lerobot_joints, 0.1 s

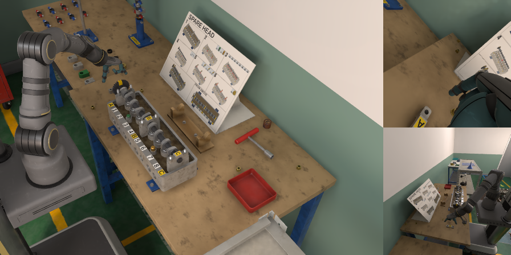R joints -48 24 -2 105 -49 34 84, 444 300 75, 0 -1 -100, 100 0 0, 59, tips 13 -10 104, 13 88 104, 5 36 62. Torso joints 486. Base. Camera -20 -934 1101, 39 58 -72, 84 -55 2
{"j1.pos": -47.8, "j2.pos": 24.0, "j3.pos": -2.2, "j4.pos": 105.1, "j5.pos": -49.3, "j6.pos": 33.8, "j7.pos": 83.8, "grip.pos": 73, "thumb_x.pos": 13.0, "thumb_y.pos": -9.7, "thumb_z.pos": 103.5, "index_x.pos": 12.6, "index_y.pos": 88.0, "index_z.pos": 104.2, "middle_x.pos": 5.4, "middle_y.pos": 36.4, "middle_z.pos": 62.0, "t1.pos": 486.0, "forward.pos": 0.0, "left.pos": 0.0, "turn_left.pos": 0.0}

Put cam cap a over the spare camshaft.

{"j1.pos": -49.5, "j2.pos": 27.1, "j3.pos": -4.2, "j4.pos": 106.0, "j5.pos": -53.0, "j6.pos": 30.6, "j7.pos": 89.1, "grip.pos": 74, "thumb_x.pos": 13.1, "thumb_y.pos": -9.6, "thumb_z.pos": 103.6, "index_x.pos": 12.7, "index_y.pos": 88.2, "index_z.pos": 104.2, "middle_x.pos": 5.4, "middle_y.pos": 37.1, "middle_z.pos": 61.3, "t1.pos": 486.0, "forward.pos": 0.0, "left.pos": 0.0, "turn_left.pos": 0.0}
